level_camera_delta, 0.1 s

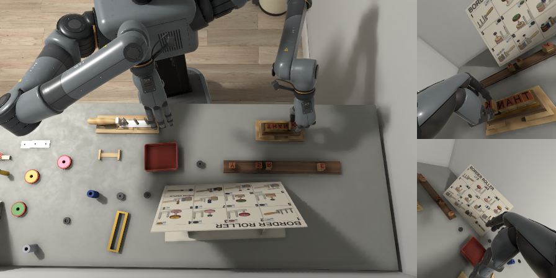R -144 832 326, 0 100 0, 25 0 -97, 96, tips 17 -13 122, 29 106 123, 6 107 125, -18 107 121. L 297 1024 327, 0 100 -1, -26 1 97, 5, tips 17 -31 124, 25 -61 125, 6 -45 64, -14 -43 56. Base. Camera 1107, -1 97 26, 100 1 0

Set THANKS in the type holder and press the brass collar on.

R500500500 L501506500500500500495t503487496i499513496m500500500r500500500 B500500500
